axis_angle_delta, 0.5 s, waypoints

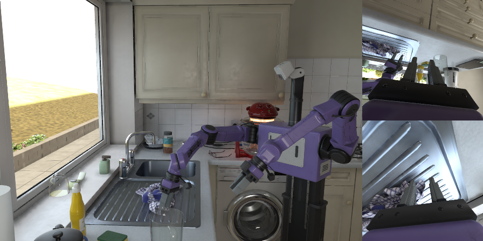R 712 -245 51, 25 -14 -96, 91 36 19, 35. L 581 44 180, 53 -40 -74, 60 80 0, 30. Camera 1502 754 634, -66 -74 -15, -75 66 0

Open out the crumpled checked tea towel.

right position: 1.1 -2.5 1.0; rotation: 0.35 -0.10 -0.93 37.2
